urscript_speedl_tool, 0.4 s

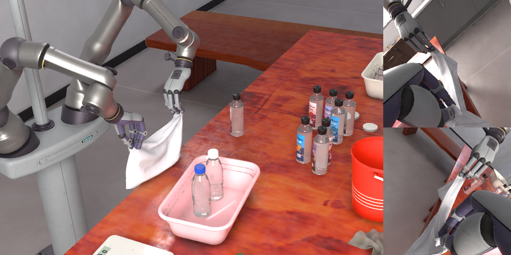R -249 931 1541, 5 100 -4, 57 0 82, 0, tips 16 51 133, 23 61 138, 5 60 137, -12 55 134. L -107 929 1774, 8 100 -4, 48 0 87, 0, tips 17 -50 134, 23 -63 139, 5 -59 137, -12 -56 134. Camera 1096, -3 49 87, 100 6 0

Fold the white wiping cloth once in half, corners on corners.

speedl(in_tool([-0.143, 0.010, 0.027, 0.00, 0.00, 0.00]), a=5) # right
rq_move(255) # right
set_thumb([0.000, 0.000, 0.000]) # right
set_index([0.000, 0.000, 0.000]) # right
set_middle([0.000, 0.000, 0.000]) # right
set_ring([0.000, 0.000, 0.000]) # right
speedl(in_tool([-0.142, -0.006, 0.030, 0.00, -0.01, -0.01]), a=5) # left
rq_move(255) # left
set_thumb([0.000, 0.000, 0.000]) # left
set_index([0.000, 0.000, 0.000]) # left
set_middle([0.000, 0.000, 0.000]) # left
set_ring([0.000, 0.000, 0.000]) # left
